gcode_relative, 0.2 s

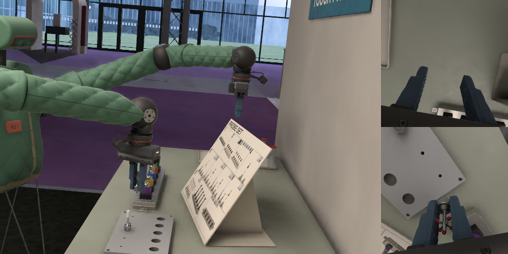R 737 -235 939, 0 0 -100, -100 9 0, 16. L 873 328 1092, 0 0 -100, 30 -95 0, 46. Base. Camera 1300 -1466 1375, -32 93 -19, 94 34 8

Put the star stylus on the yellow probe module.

T1 G91 G1 X-10.3 Y42.4 Z10.7 A-0.2 B0.0 C15.1 S0.0
T2 G91 G1 X0.3 Y0.5 Z-0.3
